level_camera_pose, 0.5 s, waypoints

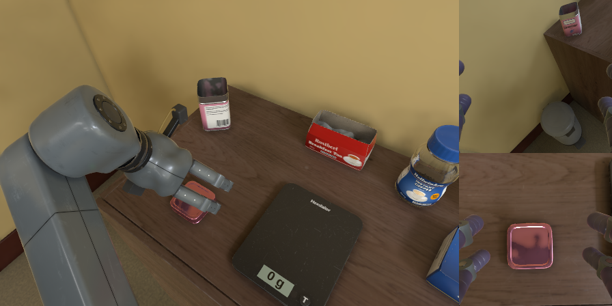R -100 456 326, 28 89 37, 80 0 -60, 113, tips 22 -66 176, 22 66 176, -22 66 176, -22 -66 176. L -536 262 518, 79 44 43, 24 42 -87, 151, tips 22 88 176, 22 -88 176, -22 -88 176, -22 88 176. Camera 548, -5 76 65, 100 7 0
R475614332528589537580500440113t500500500i500500500m500500500r500500500 L366566380579544543524542413151t500500500i500500500m500500500r500500500

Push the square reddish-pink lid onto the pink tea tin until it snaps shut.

R474616332528589537580500441113 L366565379
